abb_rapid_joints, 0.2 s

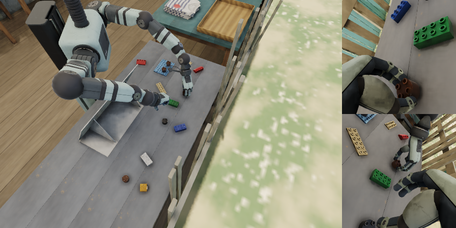R joints 169 54 -11 123 13 -17 -83, 417 -308 128, -1 0 -100, 71 70 -1, 48, tips 13 9 104, 20 70 105, 5 70 105, -8 34 55. L joints 100 -22 14 47 -22 -28 -39, 565 -149 24, -1 0 -100, -26 97 0, 25, tips 13 -20 104, 20 -58 105, 5 -58 105, -8 -34 54. Torso joints 630. Base. Camera 433 -856 945, 3 52 -86, 100 -5 1
T_ROB_R: MoveAbsJ [169.0,53.6,-10.6,123.2,12.6,-17.0,-83.0], vmax, fine, tool0;
T_ROB_R: g_MoveTo 48.0;
T_ROB_R: Set_thumb [12.7,9.1,104.4];
T_ROB_R: Set_index [20.0,69.8,105.0];
T_ROB_R: Set_middle [4.9,69.6,105.0];
T_ROB_R: Set_ring [-8.2,33.7,55.4];
T_ROB_L: MoveAbsJ [100.5,-21.5,14.1,46.6,-21.8,-28.2,-38.9], vmax, fine, tool0;
T_ROB_L: g_MoveTo 25.3;
T_ROB_L: Set_thumb [12.9,-19.9,104.1];
T_ROB_L: Set_index [20.2,-57.9,105.4];
T_ROB_L: Set_middle [4.9,-57.5,104.9];
T_ROB_L: Set_ring [-8.1,-33.5,54.1];
Set_torso [630.3];
Set_base [0.0,0.0,0.0];

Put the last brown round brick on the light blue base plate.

T_ROB_R: MoveAbsJ [171.0,44.5,-27.7,123.9,-4.4,-18.1,-82.4], vmax, fine, tool0;
T_ROB_R: g_MoveTo 49.7;
T_ROB_R: Set_thumb [12.7,7.6,104.4];
T_ROB_R: Set_index [20.4,70.5,105.0];
T_ROB_R: Set_middle [4.9,70.3,105.0];
T_ROB_R: Set_ring [-8.2,33.6,54.7];
T_ROB_L: MoveAbsJ [105.9,-20.5,14.3,52.5,-23.9,-27.4,-39.1], vmax, fine, tool0;
T_ROB_L: g_MoveTo 9.6;
T_ROB_L: Set_thumb [14.8,-44.1,96.2];
T_ROB_L: Set_index [18.2,-43.9,101.4];
T_ROB_L: Set_middle [4.9,-45.5,100.9];
T_ROB_L: Set_ring [-8.1,-33.5,51.2];
Set_base [0.0,0.1,0.0];
